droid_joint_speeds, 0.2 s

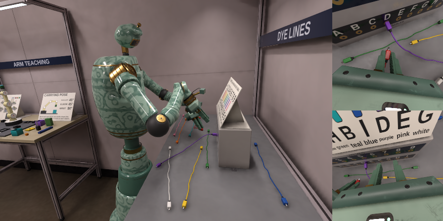R joints 36 45 -45 133 66 -126 114, 445 -241 208, 60 -15 -78, -25 -97 -1, 30. L joints 47 18 -72 94 55 -67 35, 463 -50 82, 36 -49 -79, -81 -59 0, 13. Torso joints 433. Base. Camera 182 -1105 528, 6 96 -28, 99 -8 -8

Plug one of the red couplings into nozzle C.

[0.00, 0.00, 0.00, 0.00, 0.00, 0.00, 0.00, 0.73, -0.20, -0.18, 0.14, 0.07, -0.56, -0.40, 0.92, 1.00, 0.000, 0.000, 0.000, 0.00]
